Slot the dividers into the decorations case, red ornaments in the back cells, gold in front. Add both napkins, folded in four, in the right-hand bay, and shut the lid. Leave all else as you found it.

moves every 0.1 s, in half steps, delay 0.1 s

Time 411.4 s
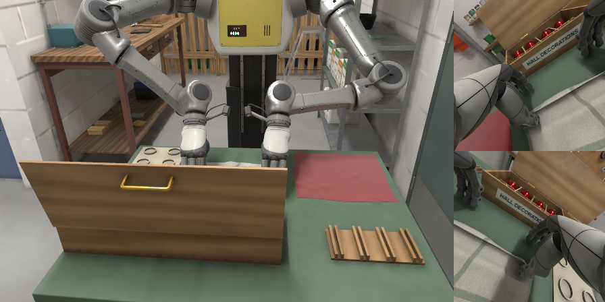C528 R479629454505599489488490401062t512510634i525589635m507588636r489589632e410531508 L523629449493599491512510599062t512490634i525412635m506412635r489411632e615581506

Rt500501500 Lt500498500
hold
Rt500502501
R501496503 L501496503t500499500
R501496507 L502496505
R502496510t500501500 L502498510t500499500
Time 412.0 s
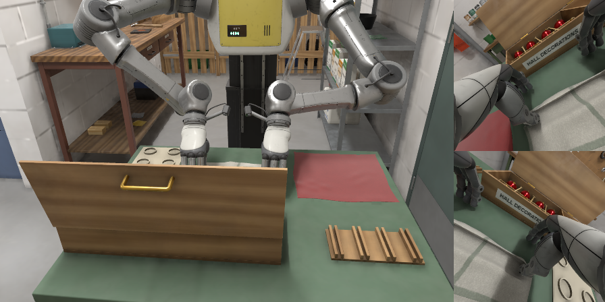C528 R479628455505599489488490401060t512512634i525589635m507588636r489589632e409531508 L523628449493599491512510599059t512487634i525412635m506412635r489411632e615581506

R502498514t500501500 L502498514
R503498517 L503498517
R503498517 L503498517
R502498514 L501498516
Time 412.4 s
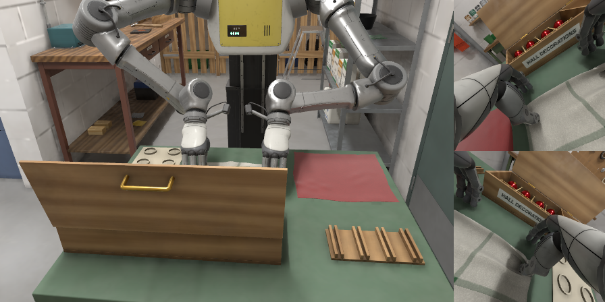C528 R479628458505599489488490401060t512513634i525589635m507588636r489589632e409532509 L524628452493599491512510599059t512487634i525412635m506412635r489411632e616582508

R501498512e504498497
L500498504
hold
hold
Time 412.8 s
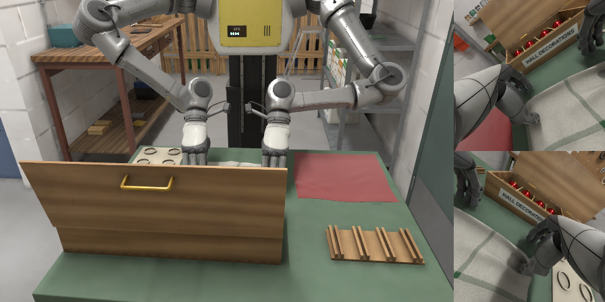C528 R479628459505599489488490401059t512513634i525589635m507588636r489589632e409531509 L524628453493599491512510599059t512487634i525412635m506412635r489411632e616582508

R499478502 L501484503
R501456503501498503500 L501470503e503484488
R505446504501492503500 L505456503500502500500e508474484
R511448505503484504500m499499500 L513450502501504498500e515468483
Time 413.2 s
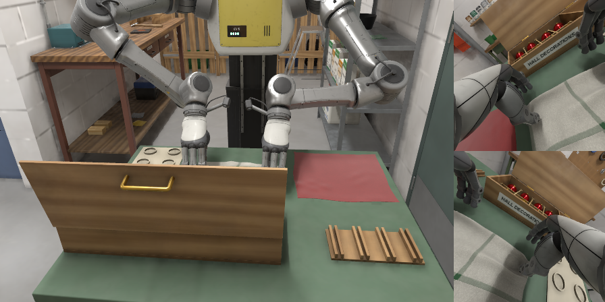C528 R480621459504599490490490401060t512513634i525589635m507588636r489589632e408526509 L524623453493599491513510599059t512487634i525412635m506412635r489411632e617580506

R514462507505474503500t500501500i500499500 L525454499501510498500
R514478509505468504500r500499500 L538462496504514497500
R514486511505464504500t500504500i500498500m500499500e499468502 L549468495504518495500
R517484510506464505500t500501500 L554472493504520495500
